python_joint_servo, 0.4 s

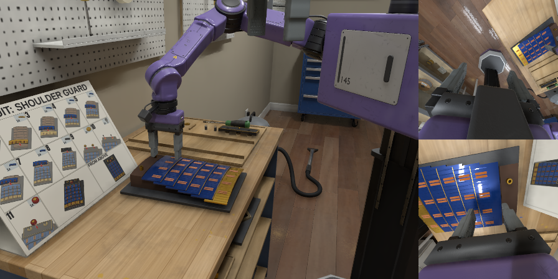R joints 112 36 45 87 92 72 -36, 561 -240 86, 1 0 -100, 81 -59 1, 60. L joints 165 8 22 85 19 -101 53, 485 157 434, 0 0 -100, 0 -100 0, 94. Torso joints 741. Base. Camera 762 610 462, -34 -87 -36, -93 36 1
right.servo_j([1.946, 0.631, 0.788, 1.512, 1.600, 1.248, -0.622])
right.gripper.move(0.060)
left.servo_j([2.886, 0.132, 0.387, 1.486, 0.332, -1.767, 0.920])
left.gripper.move(0.094)
torso.move(0.741)
base.move(0.000, 0.000, 0.000)

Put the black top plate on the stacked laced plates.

right.servo_j([2.130, 0.858, 0.684, 1.786, 1.507, 1.272, -0.840])
left.servo_j([2.888, 0.132, 0.387, 1.487, 0.332, -1.768, 0.920])
